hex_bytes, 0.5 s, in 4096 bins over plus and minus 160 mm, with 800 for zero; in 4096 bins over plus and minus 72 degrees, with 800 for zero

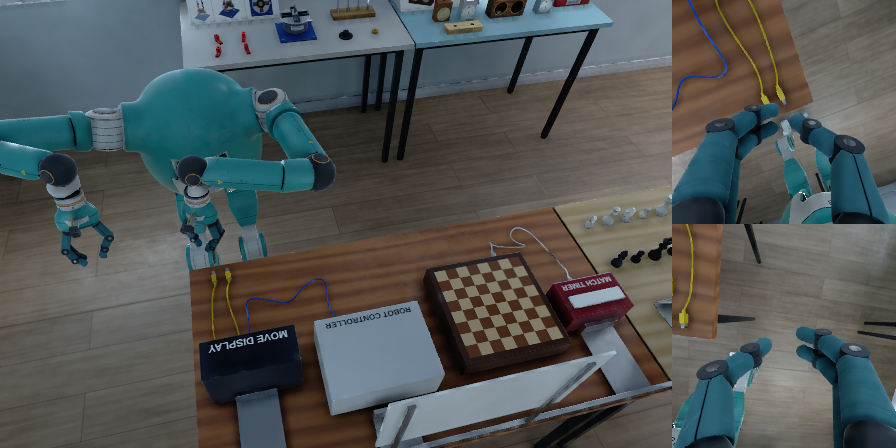R -568 967 663, 5 96 -29, -91 -8 -41, 26, tips 0 -22 145, 12 21 147, -12 21 147. L -319 1011 736, -6 99 -15, -98 -3 20, 11, tips 0 15 144, 12 -13 146, -12 -14 146. Base. Camera 1178, 2 78 62, 100 -2 0

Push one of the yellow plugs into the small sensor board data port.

800800800800800800C9B800800800800800800800800800771780AB38676FE5EDF408008058008007F87FA8008047FA800800800
